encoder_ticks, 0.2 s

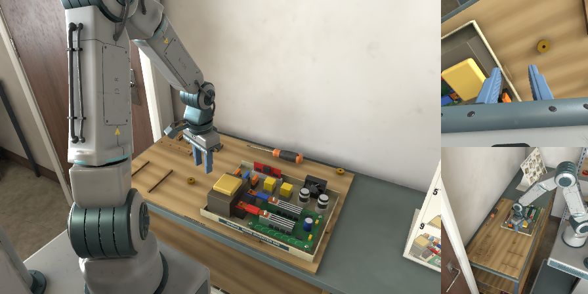R joints -37 22 -27 128 17 34 14, 431 82 112, 0 -1 -100, 29 96 -1, 39. Torso joints 556. Base. Camera -158 -390 702, 67 47 -57, 56 -83 -2
1632,2293,1739,3509,2237,2430,2205,39,556,0,0,2048

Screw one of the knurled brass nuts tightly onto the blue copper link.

1658,2348,1830,3487,2246,2386,2072,39,555,0,0,2048
